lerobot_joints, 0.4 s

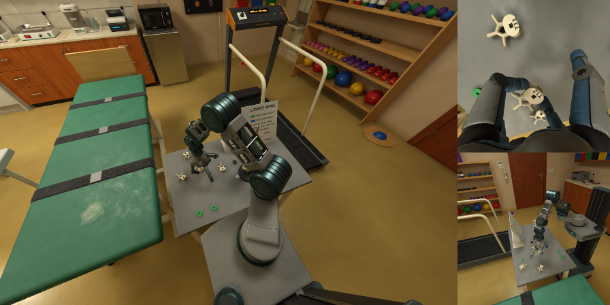R joints 33 -64 44 106 0 30 -81, 527 105 80, 0 0 -100, -36 93 0, 34, tips 0 -26 156, 98 0 156, 0 27 157, -108 0 151. Torso joints 595. Base. Head -22 52. Camera 10 135 861, 58 -23 -78, -37 -93 0
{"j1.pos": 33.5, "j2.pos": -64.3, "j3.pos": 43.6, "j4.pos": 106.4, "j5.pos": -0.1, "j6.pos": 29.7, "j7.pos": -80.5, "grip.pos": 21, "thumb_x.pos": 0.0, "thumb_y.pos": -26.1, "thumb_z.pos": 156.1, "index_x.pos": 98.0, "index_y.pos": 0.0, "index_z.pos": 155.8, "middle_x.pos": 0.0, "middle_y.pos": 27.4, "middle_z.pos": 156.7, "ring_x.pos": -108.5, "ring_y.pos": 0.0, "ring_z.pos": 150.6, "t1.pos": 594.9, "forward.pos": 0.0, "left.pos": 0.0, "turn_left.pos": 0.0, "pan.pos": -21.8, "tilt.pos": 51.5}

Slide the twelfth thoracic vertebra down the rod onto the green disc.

{"j1.pos": 34.0, "j2.pos": -64.6, "j3.pos": 28.1, "j4.pos": 107.4, "j5.pos": -0.1, "j6.pos": 44.8, "j7.pos": -77.5, "grip.pos": 12, "thumb_x.pos": 0.0, "thumb_y.pos": -17.0, "thumb_z.pos": 152.7, "index_x.pos": 98.5, "index_y.pos": 0.0, "index_z.pos": 155.3, "middle_x.pos": 0.0, "middle_y.pos": 10.2, "middle_z.pos": 149.1, "ring_x.pos": -108.8, "ring_y.pos": 0.0, "ring_z.pos": 150.3, "t1.pos": 590.9, "forward.pos": 0.0, "left.pos": 0.0, "turn_left.pos": 0.0, "pan.pos": -21.7, "tilt.pos": 51.5}
